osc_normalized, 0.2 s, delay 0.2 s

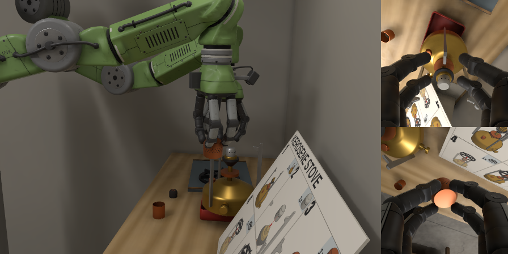R 603 -144 246, 0 0 -100, 42 -91 0, 10, tips 19 -11 145, 18 14 146, -18 17 146, -18 -17 146. L 624 56 204, 4 -8 -100, 93 38 1, 36, tips 19 26 147, 18 -26 147, -18 -27 147, -18 27 147. Base. Camera 622 -833 427, -9 97 -22, 99 10 2

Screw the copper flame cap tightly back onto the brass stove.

[-0.001, 0.004, 0.001, 0.000, 0.000, 0.000, 1.00, 0.000, 0.000, 0.000, 0.000, 0.000, 0.000, 0.000, 0.000, 0.000, 0.000, 0.000, 0.000, -0.018, 0.063, -0.214, -0.152, -0.064, 0.001, 0.43, 0.000, 0.000, 0.000, 0.000, 0.000, 0.000, 0.000, 0.000, 0.000, 0.000, 0.000, 0.000, 0.000, 0.000, 0.000]
